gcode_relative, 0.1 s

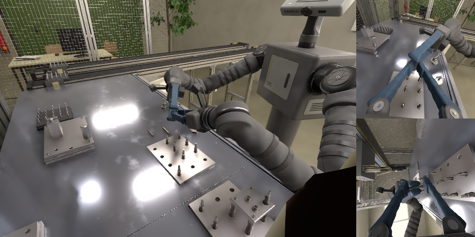R 612 149 165, 15 96 -22, 13 -24 -96, 42. L 598 166 165, 44 -83 -36, -88 -47 0, 6. Camera 677 728 484, -13 -85 -51, -99 15 0

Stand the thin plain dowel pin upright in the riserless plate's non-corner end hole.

T1 G91 G1 X0.0 Y0.0 Z0.0 A0.0 B0.0 C0.0 S62.6
T2 G91 G1 X0.0 Y0.0 Z0.0 A0.0 B0.0 C0.0 S0.0
